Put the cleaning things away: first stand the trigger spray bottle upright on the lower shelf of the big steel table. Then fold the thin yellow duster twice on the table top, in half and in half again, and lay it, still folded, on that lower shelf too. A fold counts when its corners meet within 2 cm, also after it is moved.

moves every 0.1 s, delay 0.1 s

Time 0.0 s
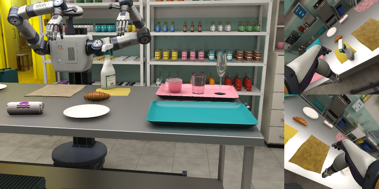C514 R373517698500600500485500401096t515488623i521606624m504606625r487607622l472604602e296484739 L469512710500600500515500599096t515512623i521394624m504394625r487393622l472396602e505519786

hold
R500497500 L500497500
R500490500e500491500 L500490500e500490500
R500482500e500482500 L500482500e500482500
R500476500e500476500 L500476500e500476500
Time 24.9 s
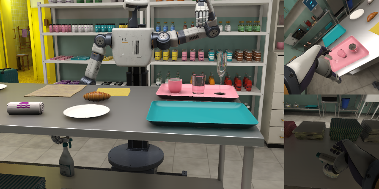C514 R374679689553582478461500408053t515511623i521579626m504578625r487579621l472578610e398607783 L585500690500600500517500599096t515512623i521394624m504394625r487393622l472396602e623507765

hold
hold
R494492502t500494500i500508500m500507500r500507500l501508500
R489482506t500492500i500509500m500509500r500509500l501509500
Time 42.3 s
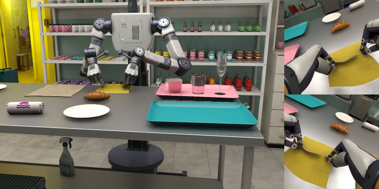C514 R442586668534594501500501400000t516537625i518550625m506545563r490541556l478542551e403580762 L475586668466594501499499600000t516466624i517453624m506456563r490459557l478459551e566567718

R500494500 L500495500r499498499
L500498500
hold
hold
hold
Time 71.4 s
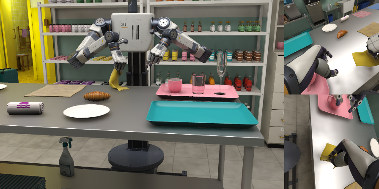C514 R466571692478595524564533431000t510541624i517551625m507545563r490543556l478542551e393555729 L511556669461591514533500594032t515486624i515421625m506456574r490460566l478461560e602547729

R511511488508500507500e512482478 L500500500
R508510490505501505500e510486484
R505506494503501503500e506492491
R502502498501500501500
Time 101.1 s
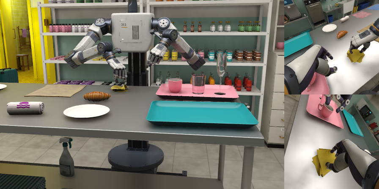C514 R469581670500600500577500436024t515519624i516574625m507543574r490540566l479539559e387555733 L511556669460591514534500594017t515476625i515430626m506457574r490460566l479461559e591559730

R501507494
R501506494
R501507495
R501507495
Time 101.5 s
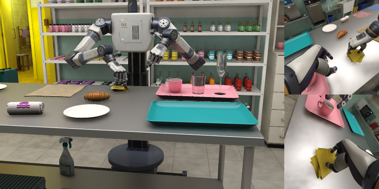C514 R469584667500600500577500436024t515519624i516574625m507543574r490540566l479539559e388556732 L511556669460591514534500594017t515476625i515430626m506457574r490460566l479461559e591559730

R501507496
R500506497
R500505498
hold
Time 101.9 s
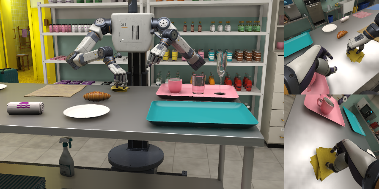C514 R469587666500600500577500436024t515519624i516574625m507543574r490540566l479539559e389556732 L511556669460591514534500594017t515476625i515430626m506457574r490460566l479461559e591559730

hold
hold
L497503504497502500500t500494500i500506500
L493506507493504500500
L490509511490506500500t500494500i500507500
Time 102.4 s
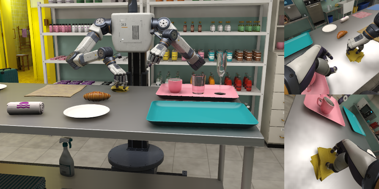C514 R470587666500600500577500436024t515519624i516574625m507543574r490540566l479539559e390556732 L511557669460591513534502594016t515475625i515431626m506457574r490460566l479461559e591560731

L487511513488507500500t500495500i500507500
L486513515486508500500t500495500i501507500
L485513516485509500500t500495500i501506500
L484514516484509500500t500497499i501504499
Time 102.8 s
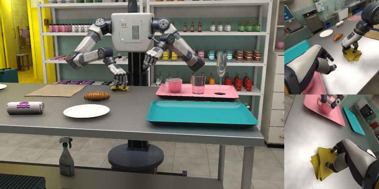C514 R470587666500600500577500436024t515519624i516574625m507543574r490540566l479539559e390556732 L506561674462592501543517589004t515467625i515440626m506457574r490460566l479461559e592563738

L484514516484509500500t501490497i502511496m500500498r500500498l500499499
L483515516484509501500t500498500i500501500m500499500r500500501l500499500
L481515514484509501500m500500501r500500501l500500501
L477516511484508503500i499496501m500500501r500500501
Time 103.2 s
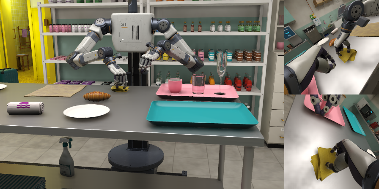C514 R470587666500600500577500436024t515519624i516574625m507543574r490540566l479539559e390556732 L499567679462591485554535576000t515461623i517448624m506456573r490460565l479461559e592567748

L473517507484508505500
L471519505485508506500
L470519504485508506500
L469519503485507506500
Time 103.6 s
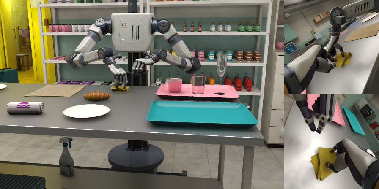C514 R470587666500600500577500436024t515519624i516574625m507543574r490540566l479539559e390556732 L488573682455584470560553559000t515463625i516444625m506456574r490460566l479461560e588571756

L470521502486507506500
L473523500489505505500
L477523496494503503500
L483521495497502502500
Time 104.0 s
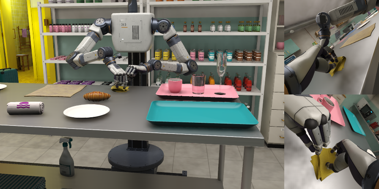C514 R470587666500600500577500436024t515519624i516574625m507543574r490540566l479539559e390556732 L475582682446574459561568541000t515463625i516444625m506456574r490460566l479461560e583574757

L488516495
L495509498500500500500
L498503499
hold
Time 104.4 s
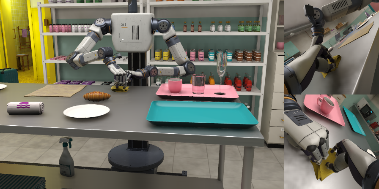C514 R470587666500600500577500436024t515519624i516574625m507543574r490540566l479539559e390556732 L470588680444572458560570539000t515463625i516444625m506456574r490460566l479461560e579576755

L500500500
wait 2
L500501500
hold
L500502500
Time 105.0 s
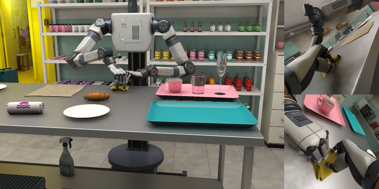C514 R470587666500600500577500436024t515519624i516574625m507543574r490540566l479539559e390556732 L470589680445572458561569539000t515463625i516444625m506456574r490460566l479461560e579576755

L500502500
L500502500
Lt500501500
hold
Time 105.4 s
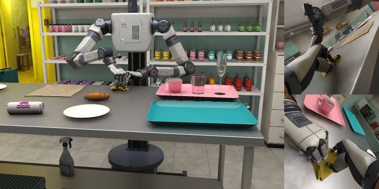C514 R470587666500600500577500436024t515519624i516574625m507543574r490540566l479539559e390556732 L470589680444572458561570539000t515461624i516444625m506456574r490460566l479461560e579576755

L500501500t500502500
hold
Lt500503501
hold
R500501498500501500500 L500501500t500504501
R501501496500502500500
R502501495500503499500
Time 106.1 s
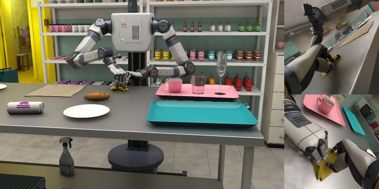C514 R470588665500600500576500435024t515519624i516574625m507543574r490540566l479539559e390557732 L470589680444572458561570539000t515461624i516444625m506456574r490460566l479461560e579576755

R501501495500504500500 Lt500505501
R501501496500504500500
R501500496500503500500 Lt500505502
R500500497500502500500 Lt500505502
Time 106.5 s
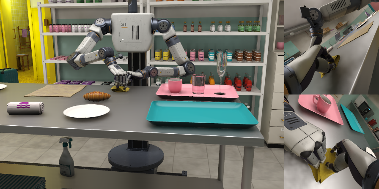C514 R470588664500600500573500432024t515519624i516574625m507543574r490540566l479539559e391557732 L470589680444572458561570539000t515461624i516444625m506456574r490460566l479461560e579576755

Lt500506502
hold
hold
L505493502t500507501
L510484503501500500500
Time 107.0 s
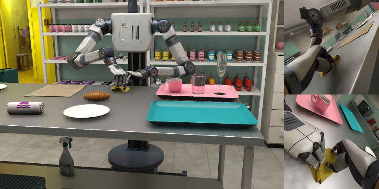C514 R470588663500600500572500431024t515519624i516574625m507543574r490540566l479539559e392557732 L470589680444572458560570539000t515461624i516444625m506456574r490460566l479461560e579576755

L518475503504498499500t500504501
L525472502508496497500t500497499
L529474501511494495500t500495499
L530477498513493494500
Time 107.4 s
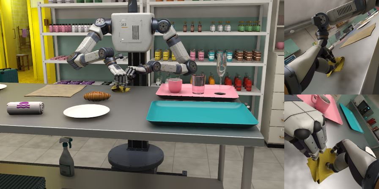C514 R470588663500600500572500431024t515519624i516574625m507543574r490540566l479539559e392557732 L477581682447575461561566545002t515467625i516444625m506456574r490460566l479461560e584574757

L531479496515493494500
L532479496516493494500
L530480495516493494500
L526482494516492495500
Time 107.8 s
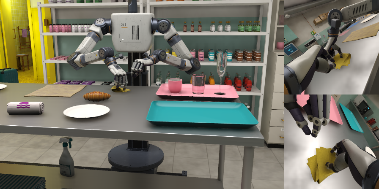C514 R470588663500600500572500431024t515519624i516574625m507543574r490540566l479539559e392557732 L490572682456586473560550562000t515463624i516444625m506456574r490460566l479461560e589570755

L520485491515492497500
L515487488516492498500
L513490487516492498500
L512490487516492499500
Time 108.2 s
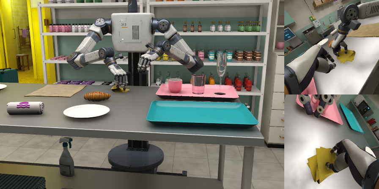C514 R470588663500600500572500431024t515519624i516574625m507543574r490540566l479539559e392557732 L499566679462592489553532578000t515463624i516444625m506456574r490460566l479461560e592566746

L512490488515492499500
L512490488515492499500
L510492489513493499500
L508493491511494499500
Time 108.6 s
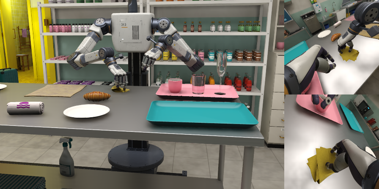C514 R470588663500600500572500431024t515519624i516574625m507543574r490540566l479539559e392557732 L505562675463593505544513589000t515463624i516444625m506456574r490460566l479461560e591563737

L506495493508495499500
L505496495506497500500
hold
L501499499501499500500
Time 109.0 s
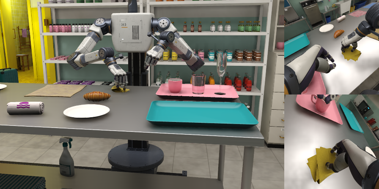C514 R470588663500600500572500431024t515519624i516574625m507543574r490540566l479539559e392557732 L508559672462591514537501593000t515463624i516444625m506456574r490460566l479461560e590561731

L500500500
L500500500500500500500
hold
L500500500
L497503500498499501500
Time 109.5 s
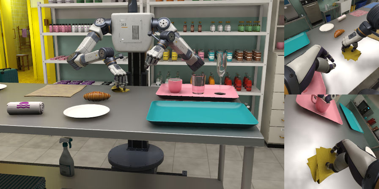C514 R470588663500600500572500431024t515519624i516574625m507543574r490540566l479539559e392557732 L508559672462591515537500593000t515463624i516444625m506456574r490460566l479461560e590561731

L492509499495498502500
L486516498491497503500
L481521497488496504500
L477525497485495506500
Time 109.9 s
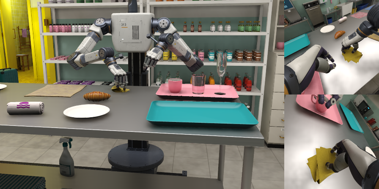C514 R470588663500600500572500431024t515519624i516574625m507543574r490540566l479539559e392557732 L505562671460591508534507594000t515463624i516444625m506456574r490460566l479461560e588564735

L475527496483495507500
L474529496482495507500
L474530497483494506500
L475530497485495505500
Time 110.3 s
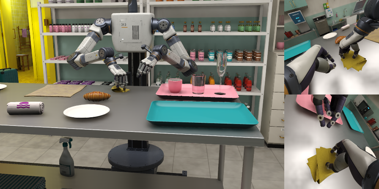C514 R470588663500600500572500431024t515519624i516574625m507543574r490540566l479539559e392557732 L495573668453587484527531591000t515463624i516444625m506456574r490460566l479461560e581574748

L478530496490496504500
L482529496494498502500
L487523496
L493515497
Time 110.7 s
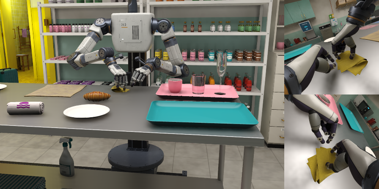C514 R470588663500600500572500431024t515519624i516574625m507543574r490540566l479539559e392557732 L486585666450581469520546586000t515463624i516444625m506456574r490460566l479461560e569581760

L497507499
hold
hold
hold
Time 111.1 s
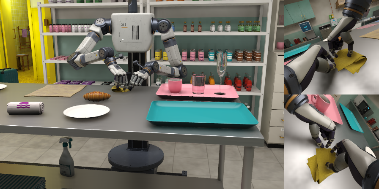C514 R470588663500600500572500431024t515519624i516574625m507543574r490540566l479539559e392557732 L484589665450580468520547586000t515463624i516444625m506456574r490460566l479461560e567582761

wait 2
L500501500
L500502500
L500502500
L500502500
L500502500
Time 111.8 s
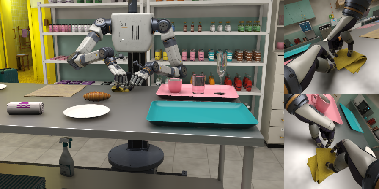C514 R470588663500600500572500431024t515519624i516574625m507543574r490540566l479539559e392557732 L484589665450580468520547586000t515463624i516444625m506456574r490460566l479461560e567582761

L500502500
hold
hold
R501500498505501505500
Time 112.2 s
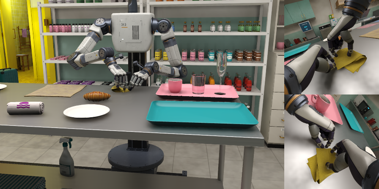C514 R470588663500600500572500431024t515519624i516574625m507543574r490540566l479539559e392557732 L484590665450580468520547586000t515461624i516444625m506456574r490460566l479461560e567582761

R502499496509502509500 L500502500t499503501
R502498494508501508500
R501499493505500504500
R499499493503500502500 Lt499504501
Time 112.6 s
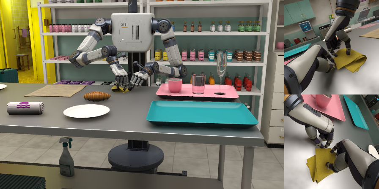C514 R471587662491599509571513430024t515519624i516574625m507543574r490540566l479539559e396554726 L484590665450580468520547586000t516461624i516444625m506456574r490460566l479461560e567582761

R499500494502500502500 Lt498505501
R499500494
R499500494501500501500 Lt498506501
hold
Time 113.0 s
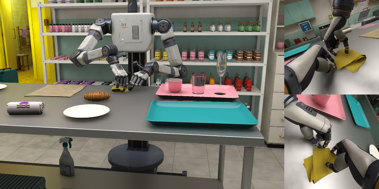C514 R470587659488599512570516431024t515519624i516574625m507543574r490540566l479539559e398552723 L484590665450580468520547586000t516461624i516444625m506456574r490460566l479461560e567582761

hold
Lt498506502
Lt497507502
hold
R500497500500501500500
R500492501499503498500
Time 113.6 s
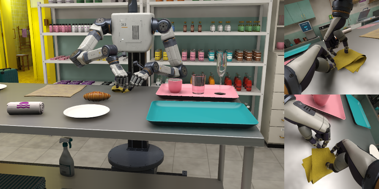C514 R470587659488599512570517431024t515519624i516574625m507543574r490540566l479539559e399552723 L484590665450580468520547586000t515461624i516444625m506456574r490460566l479461560e567582761

R501490500498505495500 Lt497508501
R502494500497509492500
R503499499496511490500e493509513 L500502500500500500500t497508502
R504500499496512489500
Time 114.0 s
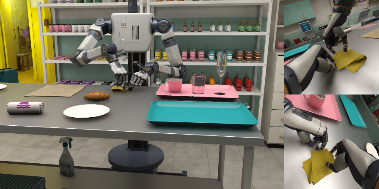C514 R471584659495599510566511425024t515519624i516574625m507543574r490540566l479539559e397553725 L484590665450580468520547586000t515462624i516444625m506456574r490460566l479461560e567582761

R504500499495513488500
R504500500495514488500
R504501499495514488500
R505501499495513488500 L500502499
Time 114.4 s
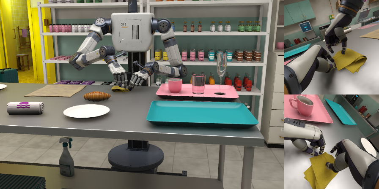C514 R473584659513599504551496414024t515519624i516574625m507543574r490540566l479539559e395559731 L484589665450580468520547586000t515462625i516444625m506456574r490460566l479461560e567582761

R504501499495512488500
R504501500496512489500
R503504500497510491500 Lt498507501
R503511500497507494500
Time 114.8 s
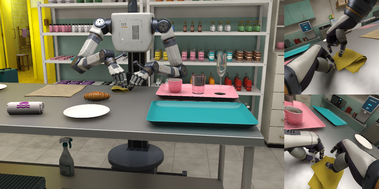C514 R475584658530595494533484407024t515519624i516574625m507543574r490540566l479539559e396566739 L484589665450580468520547586000t515463625i516444625m506456574r490460566l479461560e567582761

R502512499
R501508500 L500502500
R500502499500500500500
hold
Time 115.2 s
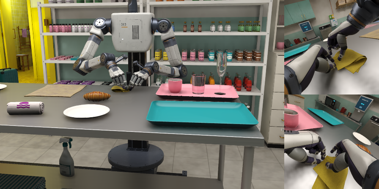C514 R476587658535593490526480406024t515519624i516574625m507543574r490540566l479539559e397569744 L484589665450580468520547586000t515463625i516444625m506456574r490460566l479461560e567582761

hold
R500500500 Lt498506501
hold
R500501500
hold
R500502500
Lt498505501
R500502500t500500501
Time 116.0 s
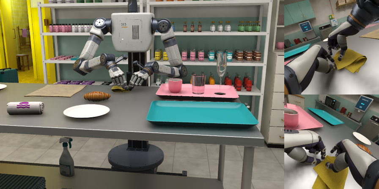C514 R476588658535593490526480406024t515519624i516574625m507543574r490540566l479539559e397569744 L484589665450580468520547586000t515463624i516444625m506456574r490460566l479461560e567582761

hold
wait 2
Rt500499500
R500502498
R500502496t500498500 Lt498504501
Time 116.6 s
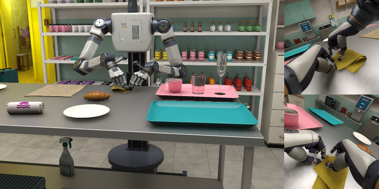C514 R476588658535593490526480406023t515520625i516574625m507543574r490540566l479539559e397569744 L484589665450580468520547586000t515463624i516444625m506456574r490460566l479461560e567582761

R500501495
R499501494t499499500
R499502494
R499502494
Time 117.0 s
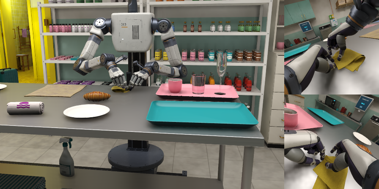C514 R476588657535593490526480406025t516518625i516574625m507543574r490540566l479539559e398569743 L484589665450580468520547586000t515463624i516444625m506456574r490460566l479461560e567582761

R499501494t498500500
R499501494
Rt497501500
hold
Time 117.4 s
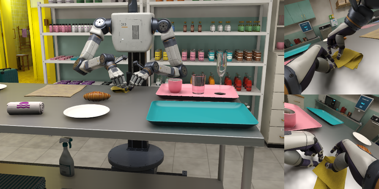C514 R476588654535593490526480406025t516518625i516574625m507543574r490540566l479539559e398568742 L484589665450580468520547586000t515463624i516444625m506456574r490460566l479461560e567582761

Lt499504500
Rt497502499
hold
R500500499 L500502500
R500496499 Lt498503501
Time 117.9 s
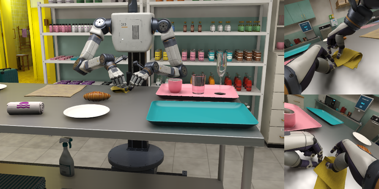C514 R476588654535593490526480406024t515520624i516574625m507543574r490540566l479539559e398568741 L484590665450580468520547586000t515463624i516444625m506456574r490460566l479461560e567582761

R501492498
R504491496
R506493494t501499500 L500502499
R507496493t502499501
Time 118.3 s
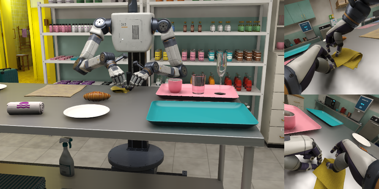C514 R477585653535593490526480406023t513520624i516574625m507543574r490540566l479539559e399568740 L484590665450580468520547586000t515462624i516444625m506456574r490460566l479461560e567582761

R505498495
R502499497 Lt499504502
hold
hold
hold
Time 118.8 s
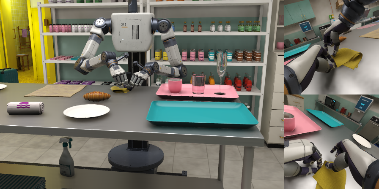C514 R479584652535593490526480406024t515519625i516574625m507543574r490540566l479539559e401567738 L484590665450580468520547586000t515461624i516444625m506456574r490460566l479461560e567582761

R500504500 Lt498505501
R500507500
R500508501
R500506501
Lt498506501
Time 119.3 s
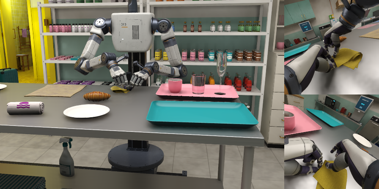C514 R479586652535593490526480406024t515519625i516574625m507543574r490540566l479539559e401568739 L484590665450580468520547586000t515461624i516444625m506456574r490460566l479461560e567582761

R500502500
hold
hold
Lt498506501
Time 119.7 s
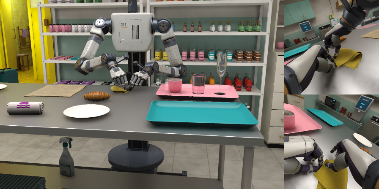C514 R479587652535593490526480406024t515519625i516574625m507543574r490540566l479539559e401568739 L484590665450580468520547586000t515462624i516444625m506456574r490460566l479461560e567582761

L500502500
R500501499
hold
R500501500
R500501499
R500502497
R499502496
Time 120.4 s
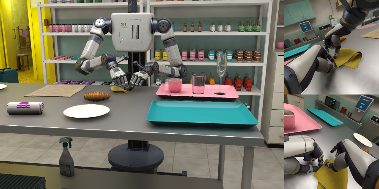C514 R479588652535593490526480406024t515519625i516574625m507543574r490540566l479539559e401568739 L484590665450580468520547586000t515462624i516444625m506456574r490460566l479461560e567582761

R499502496
R499502496
R499501495
Rt499501499 Lt498507501
